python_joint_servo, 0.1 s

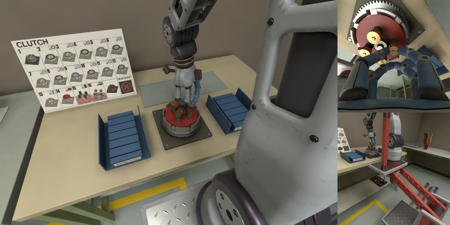R joints 1 13 129 -11 49 58, 640 -40 977, -17 -14 -97, 63 -77 0, 15, tips 18 -15 146, 18 16 146, -18 5 141, -18 -4 141. Torso joints 406. Base. Head -19 49. Camera 287 165 1374, 62 -21 -76, -32 -95 0
arm.servo_j([0.009, 0.224, 2.243, -0.195, 0.856, 1.019])
arm.gripper.move(0.015)
arm.move_thumb(0.018, -0.015, 0.146)
arm.move_index(0.018, 0.016, 0.146)
arm.move_middle(-0.018, 0.005, 0.141)
arm.move_ring(-0.018, -0.004, 0.141)
torso.move(0.406)
base.move(0.000, 0.000, 0.000)
head.move(-0.331, 0.857)

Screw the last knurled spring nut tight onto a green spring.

arm.servo_j([0.038, 0.236, 2.225, -0.116, 0.888, 1.243])
arm.gripper.move(0.000)
arm.move_thumb(0.018, 0.018, 0.126)
arm.move_index(0.018, -0.030, 0.113)
arm.move_middle(-0.018, -0.028, 0.117)
arm.move_ring(-0.018, 0.027, 0.117)
